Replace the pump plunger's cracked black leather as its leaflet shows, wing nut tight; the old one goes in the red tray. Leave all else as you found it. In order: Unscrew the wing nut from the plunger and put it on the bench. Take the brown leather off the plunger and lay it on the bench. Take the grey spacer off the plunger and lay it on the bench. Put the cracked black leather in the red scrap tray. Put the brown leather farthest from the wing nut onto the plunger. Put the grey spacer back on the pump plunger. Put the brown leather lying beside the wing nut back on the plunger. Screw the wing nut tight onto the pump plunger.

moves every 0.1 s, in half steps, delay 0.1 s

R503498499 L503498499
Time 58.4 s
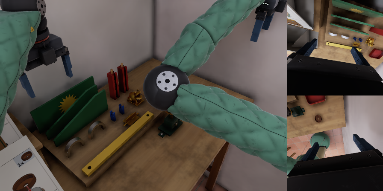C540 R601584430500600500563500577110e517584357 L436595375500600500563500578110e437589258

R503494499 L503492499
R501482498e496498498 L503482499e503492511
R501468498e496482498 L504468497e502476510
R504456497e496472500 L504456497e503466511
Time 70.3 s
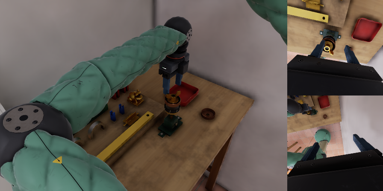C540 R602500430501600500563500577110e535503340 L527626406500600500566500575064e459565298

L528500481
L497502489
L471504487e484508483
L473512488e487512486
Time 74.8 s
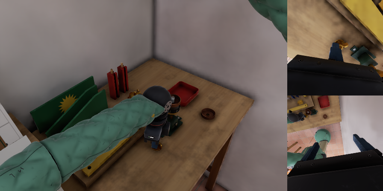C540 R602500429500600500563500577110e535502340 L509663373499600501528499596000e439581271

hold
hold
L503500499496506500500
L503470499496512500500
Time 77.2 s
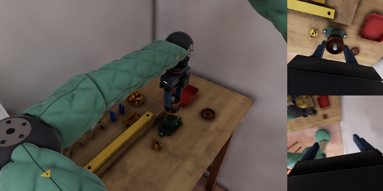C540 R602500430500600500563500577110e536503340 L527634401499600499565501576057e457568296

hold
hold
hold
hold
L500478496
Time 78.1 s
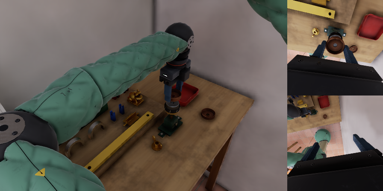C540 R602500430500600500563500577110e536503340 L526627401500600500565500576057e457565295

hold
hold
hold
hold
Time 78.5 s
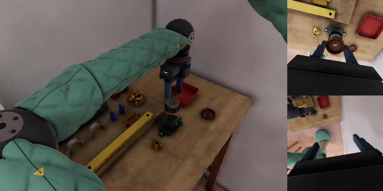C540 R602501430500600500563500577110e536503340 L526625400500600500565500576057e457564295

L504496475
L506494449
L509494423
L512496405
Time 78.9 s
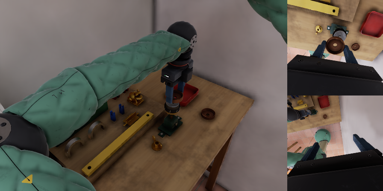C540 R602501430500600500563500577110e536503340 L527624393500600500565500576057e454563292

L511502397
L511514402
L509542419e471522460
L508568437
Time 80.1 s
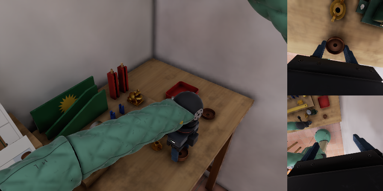C540 R602500430500600500563500577110e535502340 L531663364500600500565500576057e443582278

L499516497
L501502498
hold
hold
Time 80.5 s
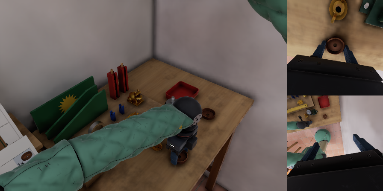C540 R602500430500600500563500577110e536503340 L531667364500600500565500576057e443585278

L501498498500500500518
hold
hold
hold
L500494496
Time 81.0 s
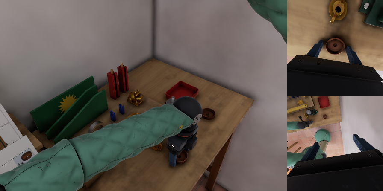C540 R602501430501600500563500577110e536503340 L531667364500600499565501576075e443585278

L502472496
L501446498
L499420497
L499404497
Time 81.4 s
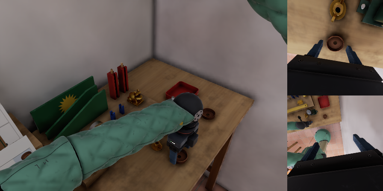C540 R602500430500600500563500577110e536503340 L531661364500600500565501576075e443581278

L499396502
L498398508e501446494
L496400520
L498408535500500500491
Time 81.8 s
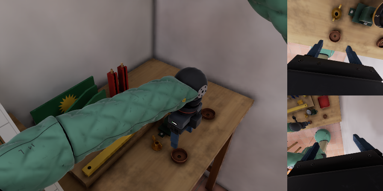C540 R602500430500600500563500577110e536503340 L530640365500600500565500576075e443569276

L494438563
L491466590
L491486599
L490496596
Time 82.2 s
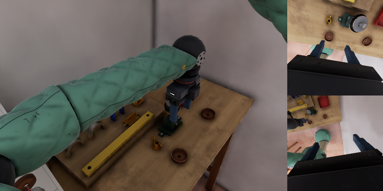C540 R602500430500600500563500577110e536503340 L529626379500600499565500576066e448563283

L490516587
L491534577
L497544544
L502548513
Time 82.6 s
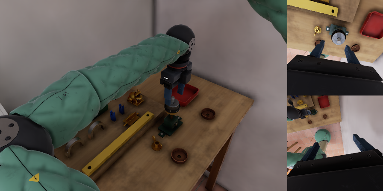C540 R602501430500600500563500577110e536503340 L527629399500600499565501576066e456566295

L502540496
L500522496502500501460
L499510497502500501460
L500504500502500501460
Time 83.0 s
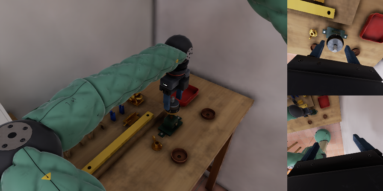C540 R602500430501600500563500577110e535503340 L527637401500600499565501576066e456571296

L501500498500500500460
L501500498501500498460
L501500498500500500490
L501500498500500500490
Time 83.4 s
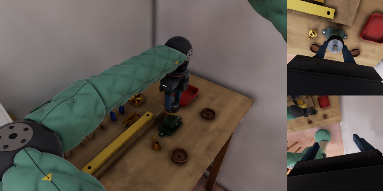C540 R602500430500600500563500577110e536503340 L527638401500600500565500576048e457571296

L501500498500500500490
hold
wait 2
L501480498e502494501
L499458497e501484498
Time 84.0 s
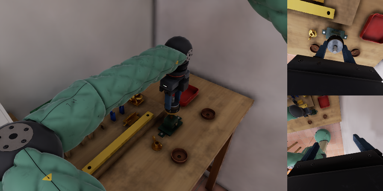C540 R602501430500600500563500577110e536503340 L527638401500600500565501576048e457570296

L499440497e503478499
L499436497e503478499
L499444497e503482499
L500458496e504488502
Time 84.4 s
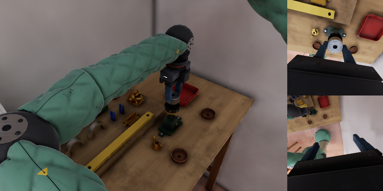C540 R602500430500600500563500577110e536503340 L526628401499600500565501576048e457565296

L501476498
L501490498
hold
hold
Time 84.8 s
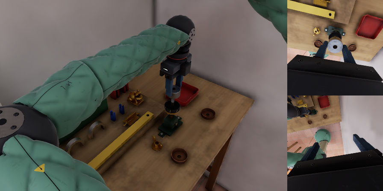C540 R602501430500600500563500577110e535503340 L526623401500600500565501576048e457562295

L519494481
L542494463
L561496448
L573502439
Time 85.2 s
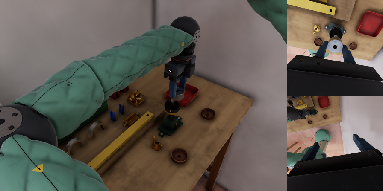C540 R602501430501600500563500577110e535502340 L531622397499600500565500576048e457561295

L569530441
L555562452
L534586470e501550512
L518596487e501558512
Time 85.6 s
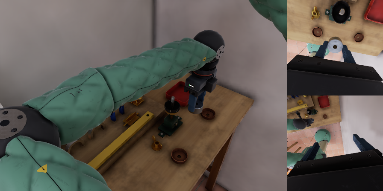C540 R602500430500600500563500577110e535503340 L545630386499600500565501576048e457564296

L506596492e500560509
L501596494
L498578495
L497562496
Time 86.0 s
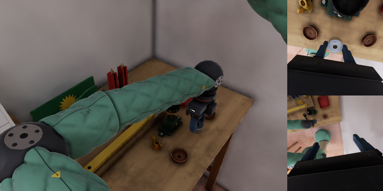C540 R602501430501600500563500577110e535503340 L547652384500600499565501576048e458576298

L499546497
L499532497
L499516497
hold
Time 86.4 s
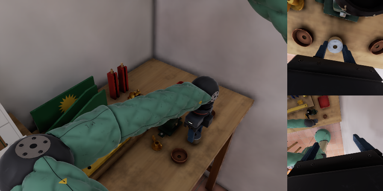C540 R602500430500600500563500577110e536503340 L547664384500600500565501576048e458582299

hold
hold
L501500498500500500518
hold
hold
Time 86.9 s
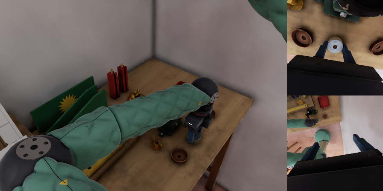C540 R602501430500600500563500577110e535503340 L547664384500600500565501576048e458583299

hold
L499492497
L501470498
L501442498
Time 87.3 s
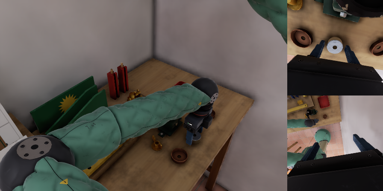C540 R602501430500600500563500577110e536503340 L547664384500600499565501576066e458583299

L502414496
L502400496
L496392500
L490394506
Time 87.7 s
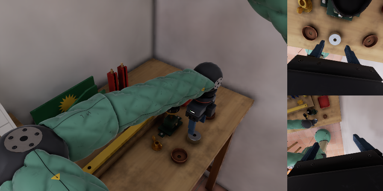C540 R602500430500600500563500577110e536503340 L547648384499600500565500576066e457574298

L474404520e498456490
L456416536500500500509
L438450549
L428488555
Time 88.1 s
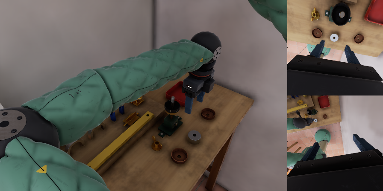C540 R602500430500600500563500577110e535503340 L541627389500600500565500576066e457562295

L435528547
L451558533
L474562516
L494552503
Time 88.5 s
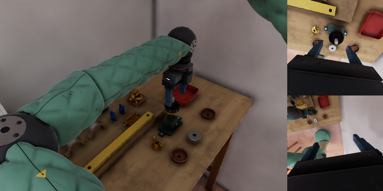C540 R601501430501600500563500577110e535503340 L527632400500600499565501576075e456567295

L503536499
L504522497502500501460
L502512496502500501460
L499504497500500500460
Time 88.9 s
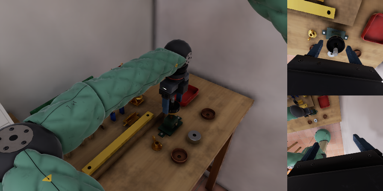C540 R602500430500600500563500577110e536502340 L527641400499600500565500576075e456573296

L499498497500500500460
L499496497500500500490
L499496497500500500490
L499496497500500500490
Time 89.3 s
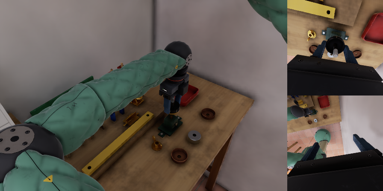C540 R602501430500600500563500577110e535503340 L526642400500600500565500576057e456573296

hold
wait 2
L501482498
L501468498
L501458498
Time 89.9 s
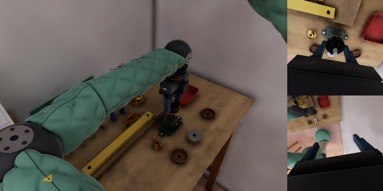C540 R602501430501600500563500577110e535503340 L527640401500600500565500576057e456572296

L499452497
L499448497e503478499
L498450499
L498460499
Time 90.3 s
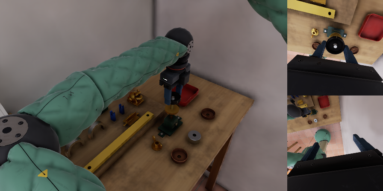C540 R602500430500600500563500577110e535503340 L526630401500600500565500576057e457567296

L499472497
L501482498
L501492498
hold
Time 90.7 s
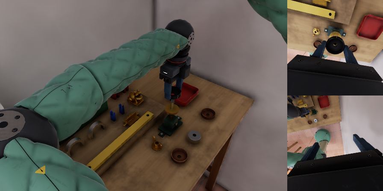C540 R602501430501600500563500577110e535503340 L526625401500600499565501576057e457563295

hold
L510496516
L520496540
L532498564
L537498580
